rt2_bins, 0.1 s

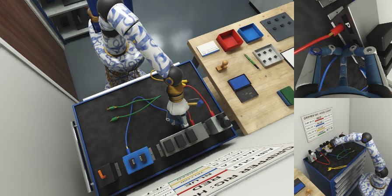R 689 111 50, 59 -1 -81, 40 -86 30, 3, tips 0 -10 133, 7 3 128, -9 7 135. Base. Camera 767 -82 786, -33 13 -94, 40 92 -1

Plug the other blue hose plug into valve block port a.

0 129 128 128 128 126 127 255 128 128 128 128 128 128 128 128 128 128 128 128
